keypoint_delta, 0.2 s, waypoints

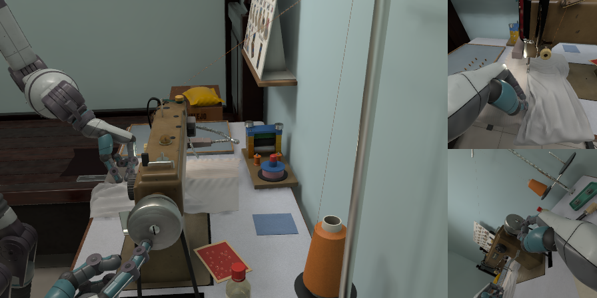R -204 425 525, 0 -8 100, 100 -2 0, 0, tips 44 96 117, 47 137 149, 7 50 81. L -278 528 1000, 17 87 -47, -88 -8 -47, 0, tips 23 -46 153, 25 -68 154, 9 -54 91. Base. Camera 547, -1 41 91, 100 2 0

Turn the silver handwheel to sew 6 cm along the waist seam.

R545491516481504498490505501t500500500i492484505m500500500 L501504501498500501498500501t499500500i499498501m500500500 B500500500
